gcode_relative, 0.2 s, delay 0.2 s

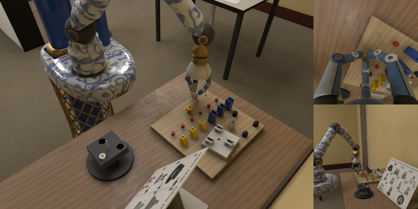R 443 248 67, 0 -1 -100, 100 -6 0, 17, tips 0 -17 145, 13 7 145, -15 9 145. Base. Camera 873 -322 704, -54 45 -71, 66 75 -2

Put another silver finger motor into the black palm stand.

G91 G1 X0.1 Y0.0 Z2.7 A0.0 B0.0 C0.0 S2.2
M100 (index) -0.9 -1.2 -1.3
